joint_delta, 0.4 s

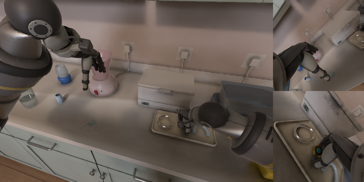R joints 74 38 -73 109 -144 68 -129, 614 -64 4, 0 0 -100, 94 34 0, 21, tips 14 15 91, 14 62 91, 5 37 62, -8 34 56, -18 33 50. L joints 68 50 -18 134 60 -115 48, 520 237 245, 0 0 -100, -100 0 0, 81, tips 13 10 103, 18 -89 104, 3 -90 105, -11 -90 102, -24 -88 86. Torso joints 205. Camera 234 24 455, 76 22 -62, 28 -96 0

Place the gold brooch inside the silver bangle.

R500500500500500500500491t501506500i501491500m500500500r500500500l500500500
